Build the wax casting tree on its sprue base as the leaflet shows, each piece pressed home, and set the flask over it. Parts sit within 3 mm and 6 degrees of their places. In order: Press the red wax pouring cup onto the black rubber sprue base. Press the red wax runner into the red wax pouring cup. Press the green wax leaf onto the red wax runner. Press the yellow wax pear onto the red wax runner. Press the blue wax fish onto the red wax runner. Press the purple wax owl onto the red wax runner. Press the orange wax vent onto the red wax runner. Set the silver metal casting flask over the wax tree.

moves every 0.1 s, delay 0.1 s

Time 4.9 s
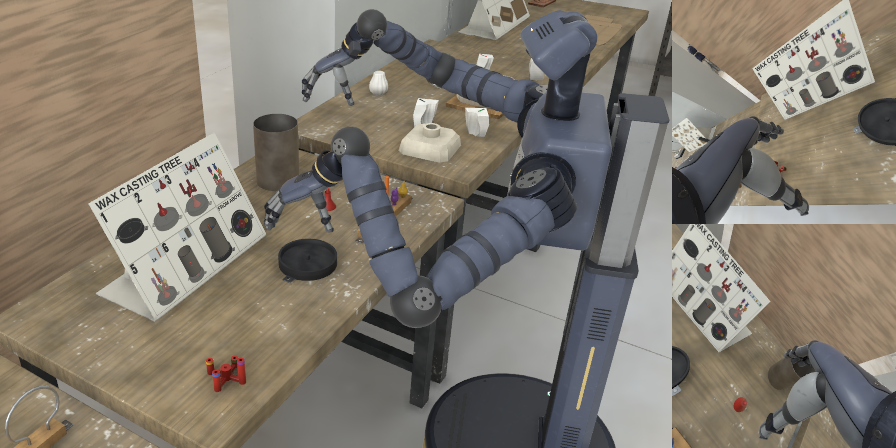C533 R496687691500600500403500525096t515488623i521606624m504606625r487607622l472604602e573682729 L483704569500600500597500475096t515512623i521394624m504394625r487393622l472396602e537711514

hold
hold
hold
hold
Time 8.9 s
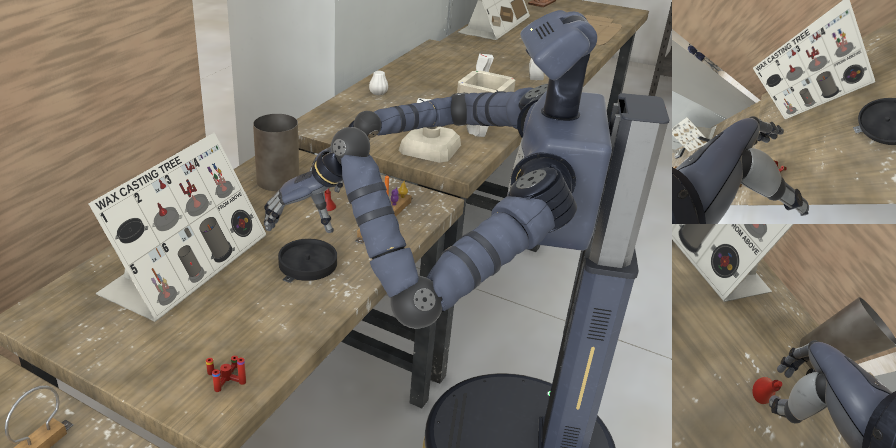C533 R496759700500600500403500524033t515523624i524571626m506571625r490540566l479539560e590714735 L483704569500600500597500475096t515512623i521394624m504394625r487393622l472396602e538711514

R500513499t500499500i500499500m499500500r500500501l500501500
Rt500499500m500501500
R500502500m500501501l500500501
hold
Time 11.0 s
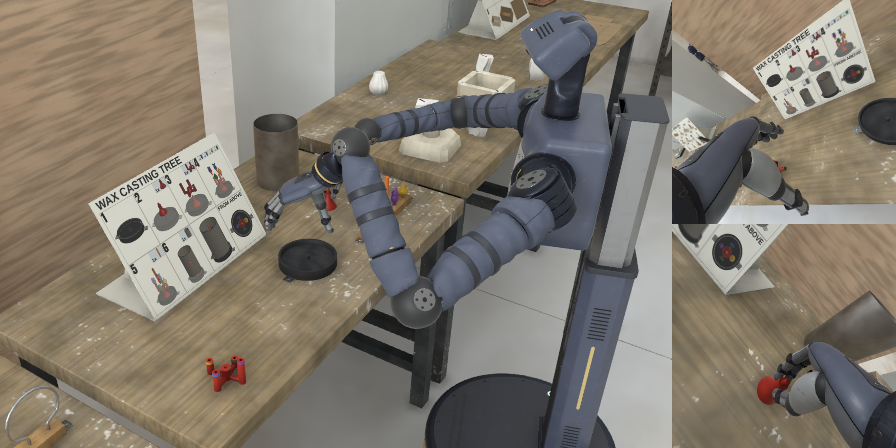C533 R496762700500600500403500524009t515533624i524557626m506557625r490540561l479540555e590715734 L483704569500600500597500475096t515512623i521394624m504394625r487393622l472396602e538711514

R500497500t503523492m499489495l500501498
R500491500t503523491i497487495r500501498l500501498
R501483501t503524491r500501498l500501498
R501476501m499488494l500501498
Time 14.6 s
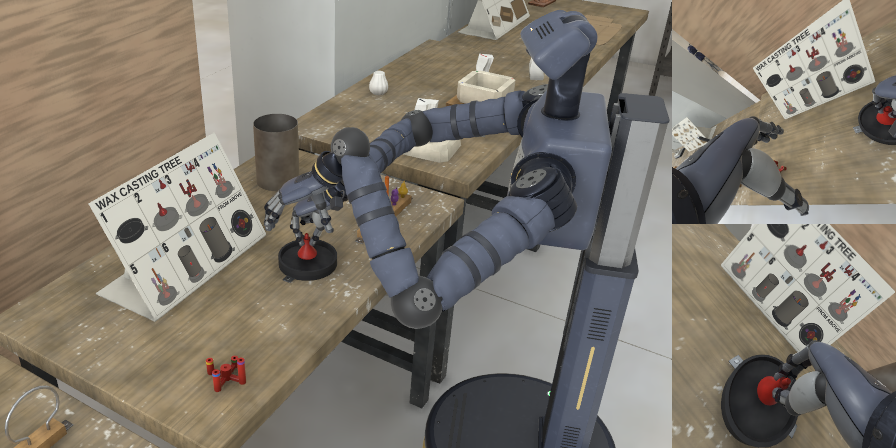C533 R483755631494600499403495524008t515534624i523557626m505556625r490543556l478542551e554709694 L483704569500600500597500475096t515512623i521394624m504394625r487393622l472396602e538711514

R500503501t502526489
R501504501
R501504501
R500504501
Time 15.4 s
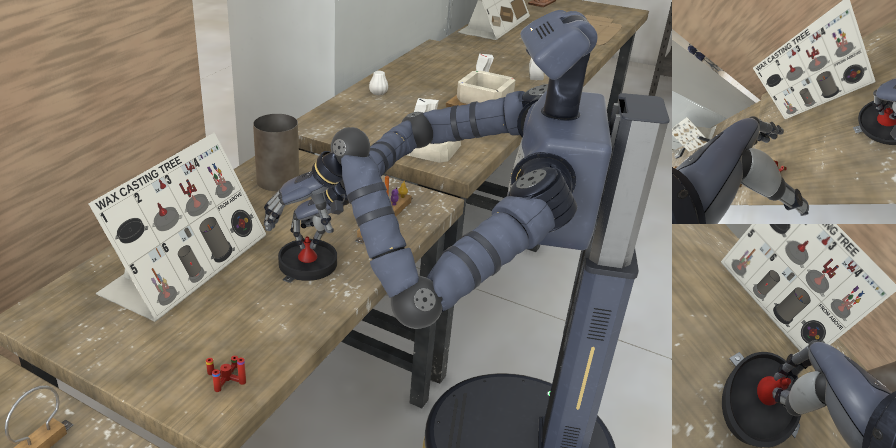C533 R484758631494600499403495524008t515534624i523557626m505556625r490543556l478542551e555711694 L483704569500600500597500475096t515512623i521394624m504394625r487393622l472396602e538711514

R500503500
R500504500
R500505500
hold
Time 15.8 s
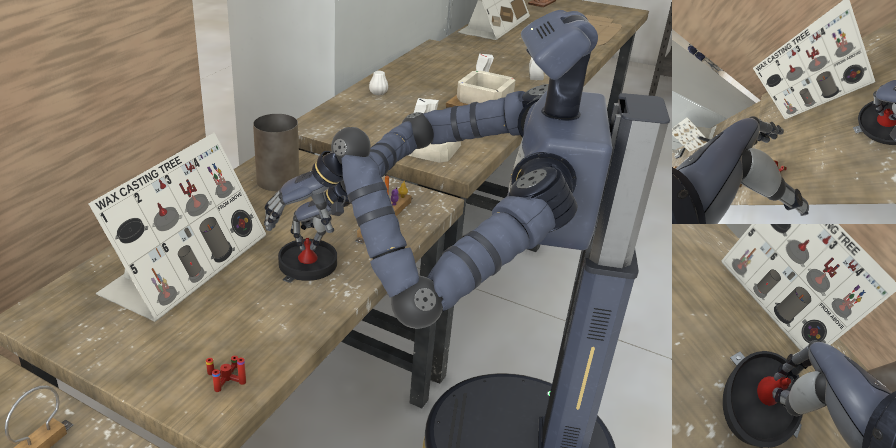C533 R484759631494600499403494524008t515534624i523557626m505556625r490543556l478542551e555711694 L483704569500600500597500475096t515512623i521394624m504394625r487393622l472396602e538711514

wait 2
R500503501
R500501500
R500500500
R500498501
Rt501526489i497483492
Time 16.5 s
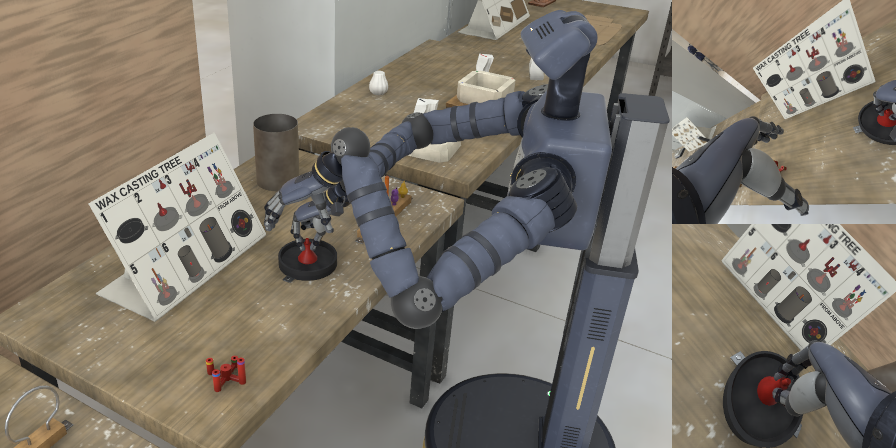C533 R484759631494600499403495524008t515534624i523557626m505556625r490543556l478542551e555710694 L483704569500600500597500475096t515512623i521394624m504394625r487393622l472396602e538711514

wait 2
R500499500t500514496i499491497m501493497
Rt501500500i500500501m500499500
Rt500499500i500502500m500502500
Rt500498500i499503500m499503500
Rt500497499i499503499m500504499
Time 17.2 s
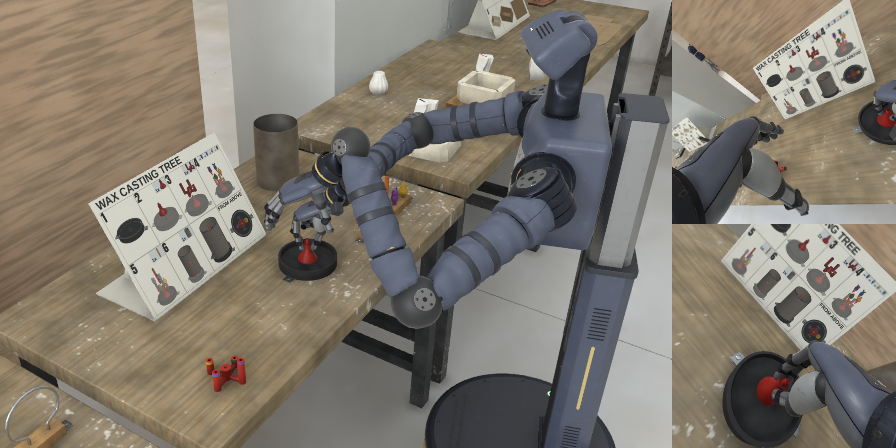C533 R484759631494600499403495524013t515531624i523559626m505558626r490543556l478542551e555710694 L483704569500600500597500475096t515512623i521394624m504394625r487393622l472396602e538711514

R500500500t500493500i500509500m500509500r500499502l500499501
Rt500490500i500512499m501512500r500497503l500499504
Rt500494500m501509500r500499505l500499503
Ri500505500r500499503l501499505
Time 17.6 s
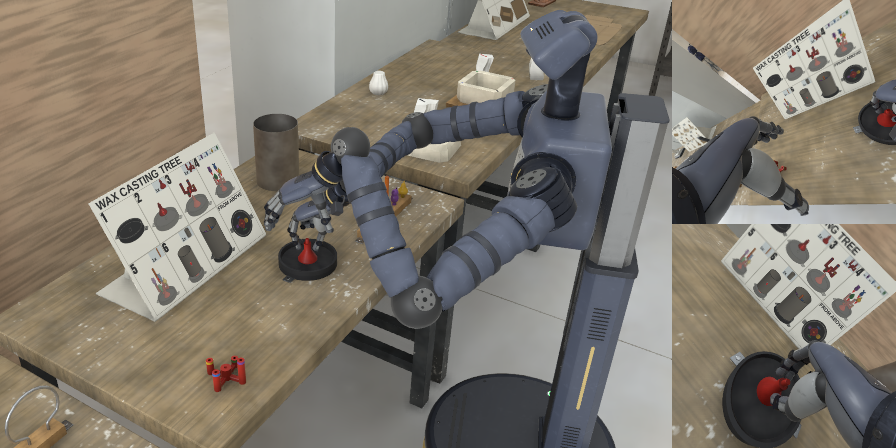C533 R484759631494600499403495524032t515522624i523570625m505570625r490541559l478540554e555710694 L483704569500600500597500475096t515512623i521394624m504394625r487393622l472396602e538711514

Ri501501500m501501500r500500502l500500503
Rr500500502l500500503 Li501500500r500508501l500501501
Rr500500502l500500502 Li502500500m501500500r500538496l502520507
Rr500500502 Lm502500500r502563471l505552498
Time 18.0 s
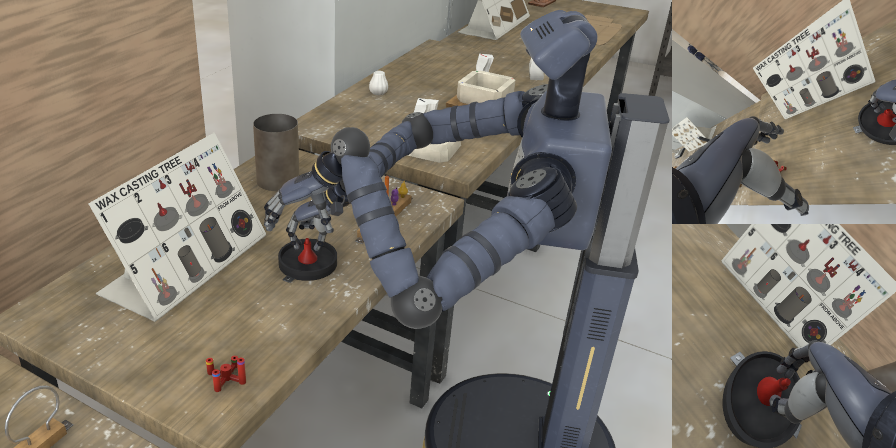C533 R484759631494600499403495524033t515522624i524571625m506571625r490541562l478540558e555710694 L483704569500600500597500475096t515512623i522395624m504394625r487419621l473408607e538711514

Rr500500502 Li502500500r502554450l507563471
Rr500500502l501500501 Lr502527451l505542452
Rr500500502 Lr501505473l502513461
Rr500500502 Ll500500482
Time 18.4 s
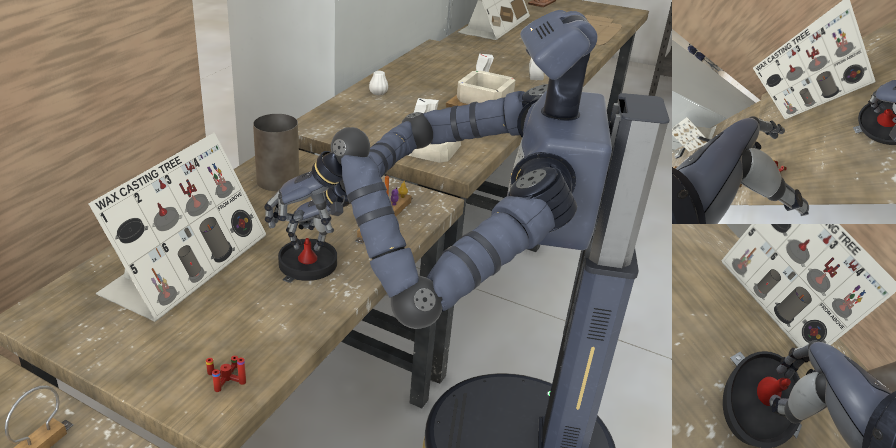C533 R484759631494600499403495524033t515522624i524571625m506571625r490541565l479540559e555710694 L483704569500600500597500475096t515512623i524395624m506394625r490460568l478461563e538711514

Rl500499501 Lr501500498
R500497500r500499501 L498502498500499500500t500498500i500501500m500502500r500500498l501500498
R500490500 L495505495500498500500e503498494
R500482500 L491509491500495500500t500496501i500504501m500505500e506496489
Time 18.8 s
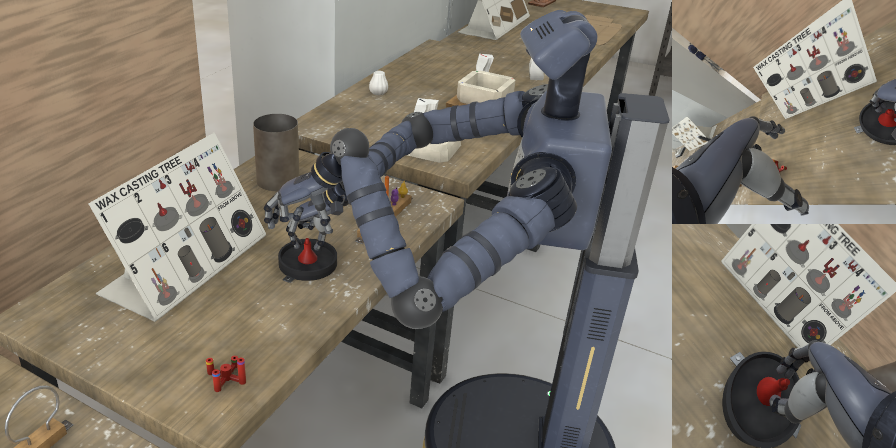C533 R484757631494600499403495524033t515522624i524571625m506571625r490540566l479539560e555710694 L482705568500600500597500477096t515511623i524396624m506395625r490460566l479461560e538711512

R500474500 L487512487500493500500t500497501e508494486
R504471503 L484516484500492500500t500493501i500507501m500505500
R509471507500501500500 L481520481500490500500m500505500
R515475513500503499500t500502500i500499500m500499500l500500499 L480522480500489500500t500494500i500505500m500505500
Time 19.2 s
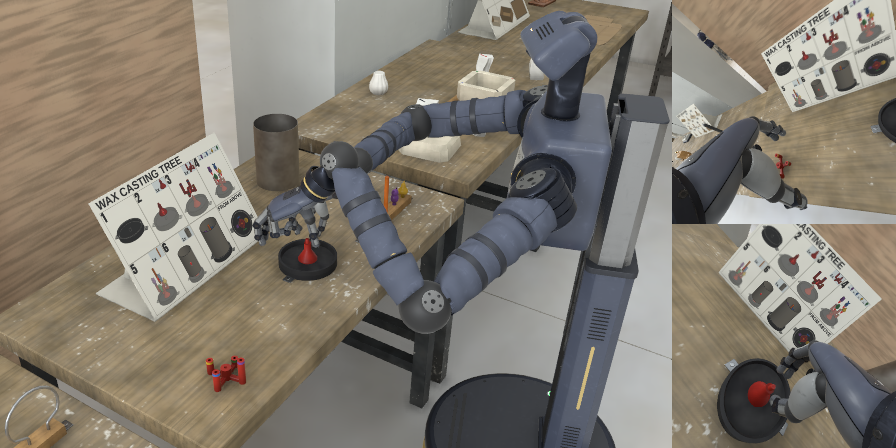C533 R486743633494600499403494525033t515522624i524571625m506571625r490540566l479539560e554704697 L474714560501600500600499492086t515503624i524403626m506402625r490460566l479461560e541710508

R522481519500504499500t501506499i499497499m500497499r500501498l500501498 L480522479500489501500t500495500i500504500m500505500
R527485522500505499500t500502500i500499500m500499500r500501500l501500500 L481521479500489501500t500495500i500509500m501510500e506503494
R527485524500506499500t500499500i500501500m500501500 L480520479500489501500t500495500i500504500m501505500
R527486524500506498500i500501501r500500501l500500501 L479520479500489500500t500489500i500510500m500511500
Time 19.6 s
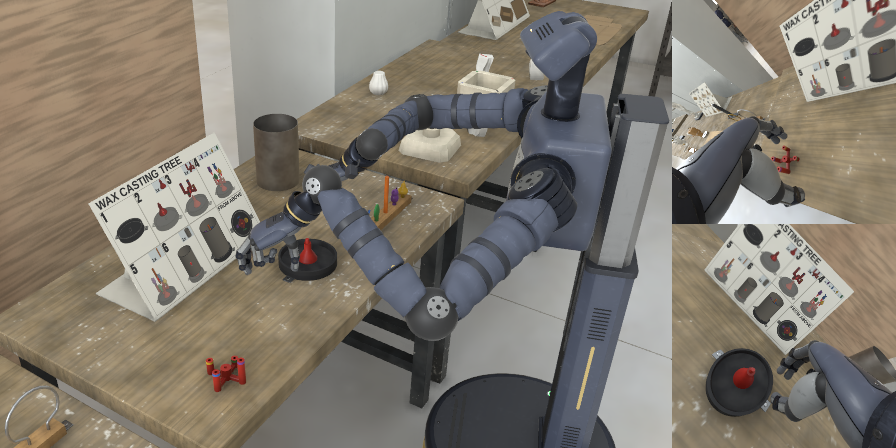C533 R496737642495600500405495532029t515525624i524570625m506569625r490541566l479539559e558701706 L466722551500600500600500506073t515498624i524410626m507410625r490460566l479461560e544712506

R526487524500506498500 L479522479500489500500t500489500i500503500m500504500r500499499l500500499
R526488524500506498500e512487522 L480522479499490501500t500498500i500501500r500499500l500499500
R526489524500506498500e513479524 L480521479499490501500t500496500i500504500m500505500l500499500
R527492525500506498500e515481524 L480521479500489500500t500490500i500511500m500512500l500500501
